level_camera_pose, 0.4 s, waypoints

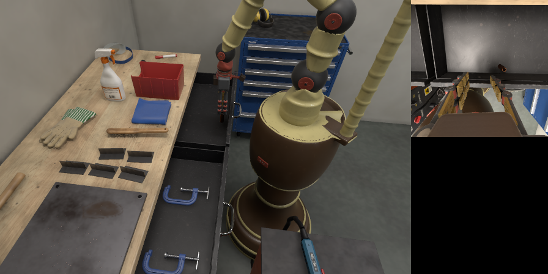R 83 793 1020, 0 100 -2, 8 2 100, 56. Camera 928, 0 70 71, 100 0 0
R521698505500600498508502600056

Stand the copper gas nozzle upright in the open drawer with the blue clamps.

R525710528501600500514500599056
